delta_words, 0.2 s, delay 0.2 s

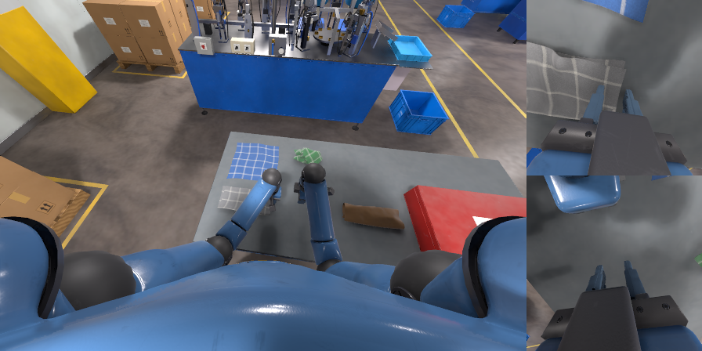R 172 725 339, 1 100 8, 13 -8 99, 36. L 30 803 352, -1 100 0, 99 1 -13, 36. Base. Head 0 58. Camera 1617, 0 85 53, 100 0 0

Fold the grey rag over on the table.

R away 1 L left 6 down 3 tipaway 0 close 14 B500500500
